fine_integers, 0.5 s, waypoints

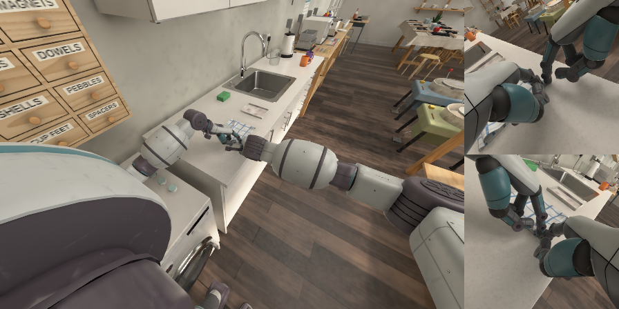R 593 281 916, 4 13 -99, 92 38 9, 0, tips 45 96 117, 40 136 150, 8 50 80. L 600 395 918, 3 -13 -99, -92 37 -8, 0, tips 44 -96 117, 40 -137 150, 7 -50 80. Head 33 49. Camera 109 43 1535, 55 36 -75, 54 -84 0
59300,28055,91590,-17194,-25713,-2095,0,4454,9608,11745,4011,13599,14956,780,4959,8011,60045,39459,91847,17216,-25644,1996,0,4444,-9605,11698,4027,-13684,14974,717,-4952,8020,5761,8486

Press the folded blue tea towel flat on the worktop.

59377,28140,91713,-17188,-25715,-2088,0,4451,9637,11726,3971,13654,14919,774,4929,8018,60064,42638,92625,17217,-25634,1951,0,4470,-9598,11722,3952,-13617,14961,716,-4923,8025,5761,8488
